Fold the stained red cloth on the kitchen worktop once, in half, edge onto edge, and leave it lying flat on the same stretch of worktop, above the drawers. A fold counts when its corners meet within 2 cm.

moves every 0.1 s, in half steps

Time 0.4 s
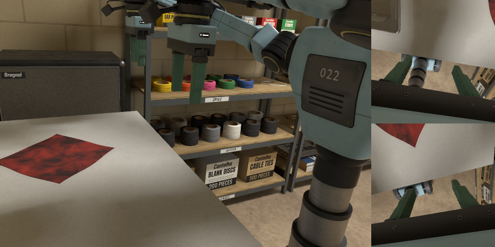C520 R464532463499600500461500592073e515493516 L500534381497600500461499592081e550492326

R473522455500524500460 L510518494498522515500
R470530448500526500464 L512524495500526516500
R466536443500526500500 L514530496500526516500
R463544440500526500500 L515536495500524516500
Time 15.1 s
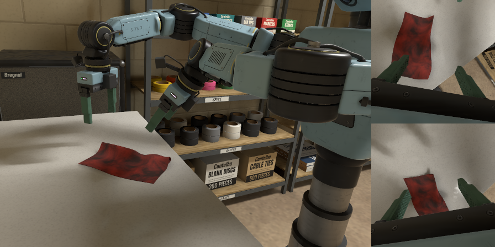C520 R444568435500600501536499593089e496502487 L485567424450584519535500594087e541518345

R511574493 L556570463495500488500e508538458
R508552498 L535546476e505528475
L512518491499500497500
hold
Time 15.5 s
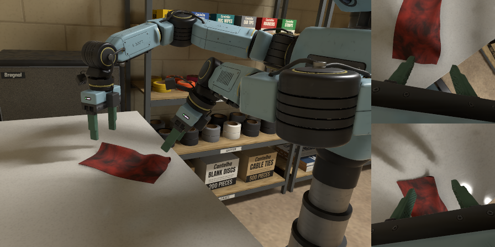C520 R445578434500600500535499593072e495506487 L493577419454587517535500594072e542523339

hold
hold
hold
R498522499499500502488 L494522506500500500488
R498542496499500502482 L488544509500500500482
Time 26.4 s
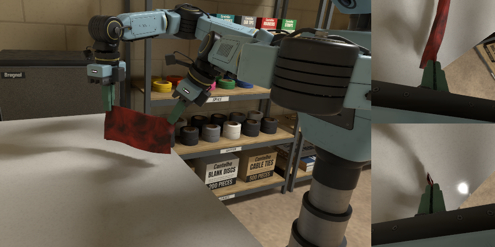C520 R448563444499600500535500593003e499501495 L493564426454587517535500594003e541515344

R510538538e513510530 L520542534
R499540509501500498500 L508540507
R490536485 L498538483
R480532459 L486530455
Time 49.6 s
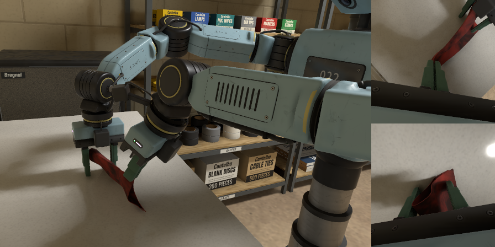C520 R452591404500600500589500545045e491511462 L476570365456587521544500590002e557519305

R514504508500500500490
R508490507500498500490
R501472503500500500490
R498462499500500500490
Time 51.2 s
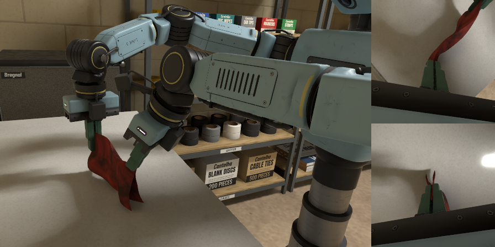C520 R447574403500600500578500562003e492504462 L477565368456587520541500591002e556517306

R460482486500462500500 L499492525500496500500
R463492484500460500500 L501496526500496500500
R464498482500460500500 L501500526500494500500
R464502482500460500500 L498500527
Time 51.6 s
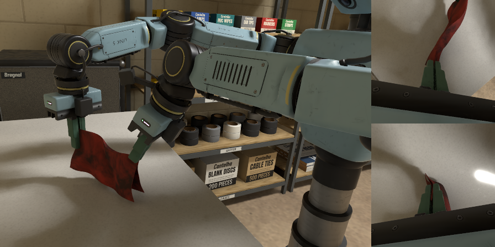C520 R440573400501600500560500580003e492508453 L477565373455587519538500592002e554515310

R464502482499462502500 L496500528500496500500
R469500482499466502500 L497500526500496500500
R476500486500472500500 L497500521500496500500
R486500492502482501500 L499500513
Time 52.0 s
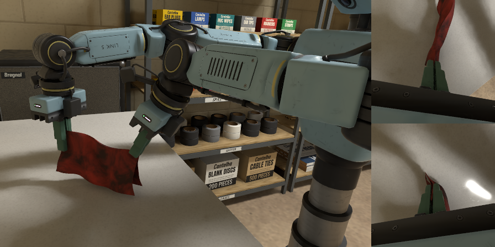C520 R433573396500600500537500593003e494513440 L476565379455587518536500593002e551515314

hold
hold
hold
hold
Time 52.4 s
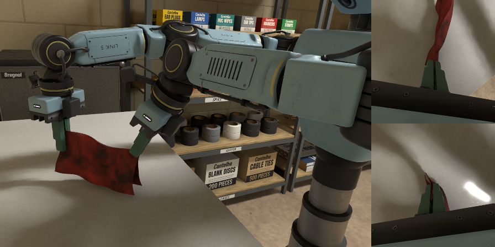C520 R433573396500600500535500594003e494514439 L476565379455587518536500593002e551515315

hold
hold
hold
hold
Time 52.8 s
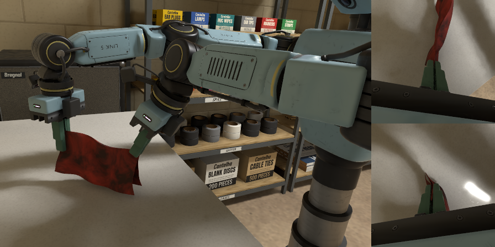C520 R433573396500600500535500594003e494514439 L476565379455587518536500593002e551515314

hold
hold
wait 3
R500510512495500501500 L506504513
R503518527488500505500 L515508530
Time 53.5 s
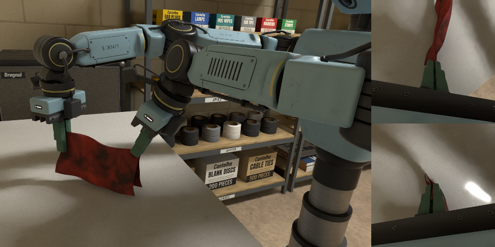C520 R433574397499600498536502593003e493513442 L477565381455587518536500593002e551515315

R507518543480500507500 L520514549
R515516550472500509500 L522514559
R522518554468500512500 L525520565
R527522562467498513500e516500645 L531528575
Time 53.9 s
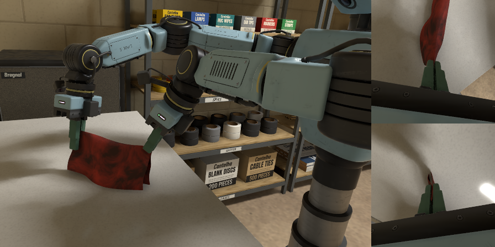C520 R436578408491597478535524591003e491511470 L482569394455587518536500593002e548516321

R529530563465498512500e528512636 L531538575
R525538556464498511500 L528544572
R520540549466500511500 L525550561
R517534542468500512500 L521552551
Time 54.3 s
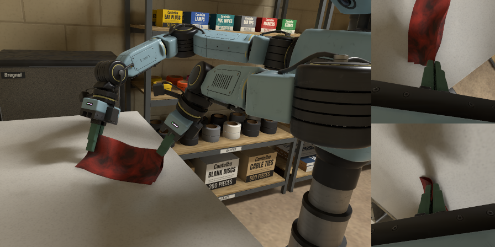C520 R441586420482587454531549581003e498516496 L488579408455587517536500593002e544520331

R515528534471500511500 L517550542
R513522526473500510500 L512542535
R507514516480500507500 L507530520
L502514508
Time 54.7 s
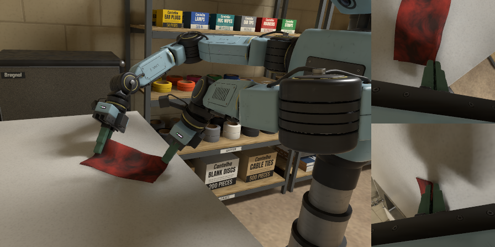C520 R443589425477577440528564572003e505522508 L490587415455587517536500593002e543525337

R499500502
hold
R500500500
R500500500500500500515 L500498500500500500540
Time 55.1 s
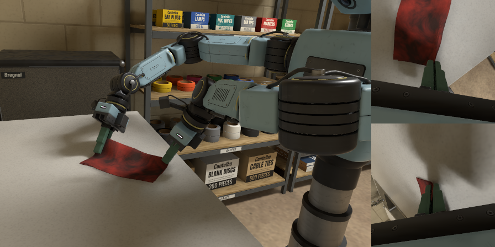C520 R443589426477577440527564572006e505522509 L490587415455587517536500593005e543526337

R500498500 L500498500500500500540
R502498504 L501500503500500500534
R504498509 L502502508
R505498515 L505504515
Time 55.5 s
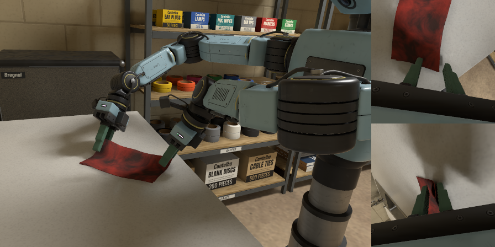C520 R443588426477577440527564572018e505522509 L490587416455587517536500593042e543526338

R511498525 L509506521
R516498541 L513508530
R521498556 L514508536
R522498561500500500512 L514506536
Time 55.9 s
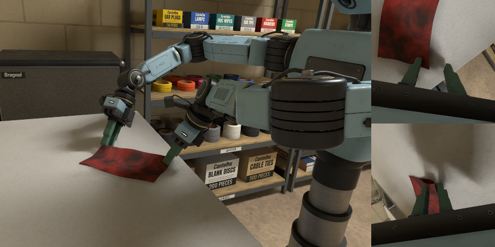C520 R447588436477577440527564572018e510522516 L493589422455587517536500593046e542527343

R521484556508500498500 L511492529
R518464549521498491528 L509472521
R509450533529500486500 L503454511
R501448514533500487500 L499442506
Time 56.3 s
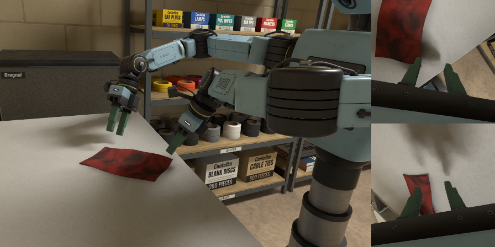C520 R450582445481585450530553579046e515519521 L494583426455587517536500593046e541524346

R495460504527500490500 L496454502
hold
hold
hold
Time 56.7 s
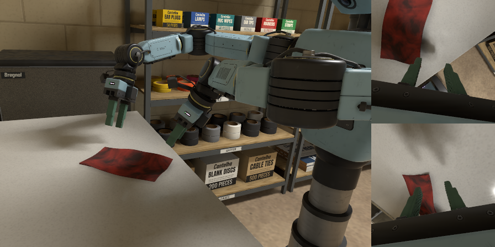C520 R449577445485591460532543585046e512516518 L494578427455587518536500593046e541521347

hold
hold
R493478500505500499540 L476502502501500503500
R486456501512500495540e482474478 L451504504503500506500
R481446501517500494540 L437510505504498509500
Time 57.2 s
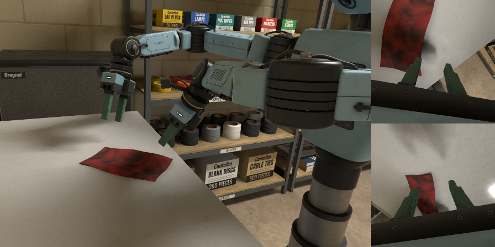C520 R447571446487593466533537587069e510514515 L487578427452586519536500593046e541521348

R480448502517500494540 L431514504503498511500
R480458502515500495534 L436514507503500511500
R483472502512500495500 L446514506504500509500
R490486501 L469528505
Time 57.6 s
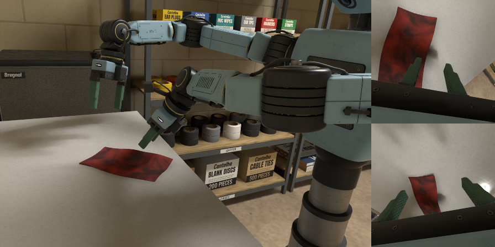C520 R444563446491596475534526590110e506509509 L474582428446582520535500594046e541525353

R497496501503500499500 L489542503
L500540507
L503528506
L502518501
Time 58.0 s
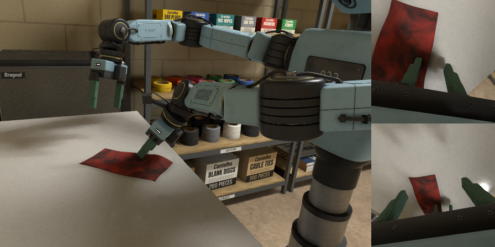C520 R444562446491597476534526590110e505509508 L474589429446582520535500594046e541529356

hold
L500492500
R500500500 L501474498
L503448495e498476483
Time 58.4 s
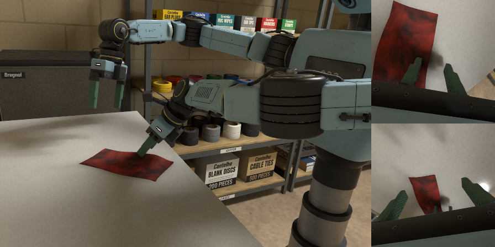C520 R444563446491597476534526590110e505509508 L474587429446582520535500594046e541528355

L509428489500500500540e497468477
L514414483500500500540
L518412480500500500540
L518426480500500500540
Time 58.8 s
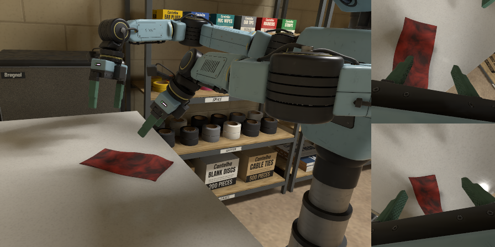C520 R444562446491597476534526590110e505508508 L477570426446582520535500594078e541519349

L513442485500500500533
L508468491
hold
hold
hold
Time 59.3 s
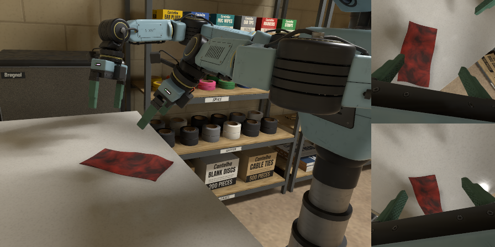C520 R444563446491597476534526590110e505508508 L479562424446582520535500594110e541515346

hold
L505514503500500500460
L511530509500500500460
L516550512500500500460
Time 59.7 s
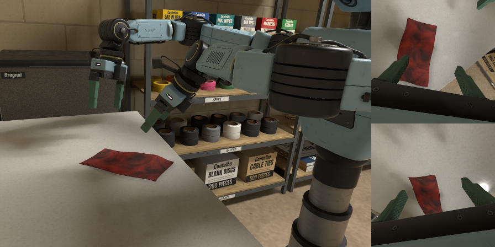C520 R444562446491597476534526590110e505508508 L481566425446582520535500594086e541516346

L518566513500500500460
L517572510500500500467
L516568509
L509560508
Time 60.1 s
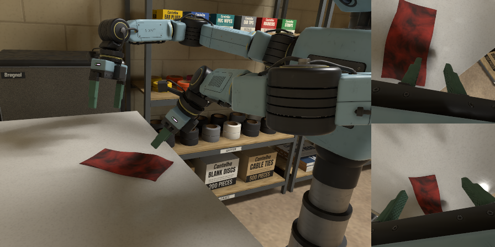C520 R444562446491597476534526590110e505508508 L484580427446582520535500594046e541524347

L503552506
L501540503
L502530504
L501518503
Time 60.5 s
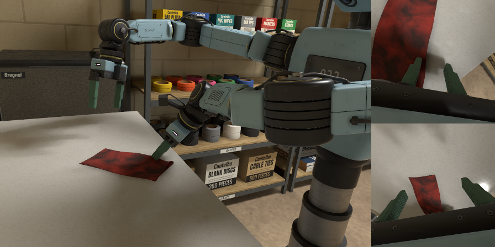C520 R444562446491597476534526590110e505508508 L484589428446582520535500594046e542529349

hold
L500492500
L501474498
L508448493
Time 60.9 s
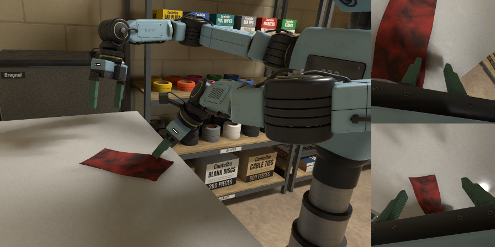C520 R444562446491597476534526590110e505508508 L484587428446582520535500594046e541528349

L517426487500500500540
L527414476500500500540e500454463
Re500506500 L536412470500500500540e504454456
L540424470499500497540
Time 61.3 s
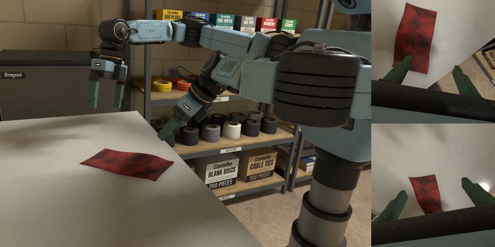C520 R443562446491597476534526590110e505509508 L491568423446581520535500594090e542518342

L537440475499500497527
L522468485500500500500
hold
L500500500
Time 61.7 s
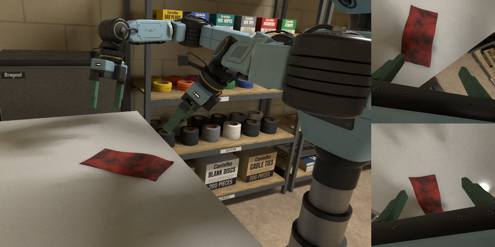C520 R444562446491597476534526590110e505509508 L495562420446582521535500594110e543513337

hold
hold
hold
hold
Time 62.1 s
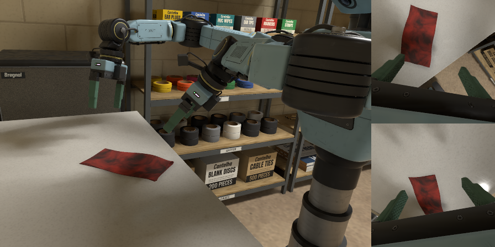C520 R444562446491597476534526590110e505509508 L495562420446582520535500594110e543513337

hold
hold
hold
hold
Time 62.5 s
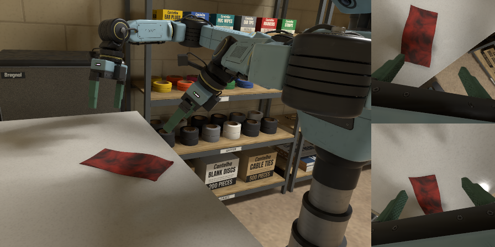C520 R444562446491597476534526590110e505509508 L495562420446582520535500594110e543513337

done
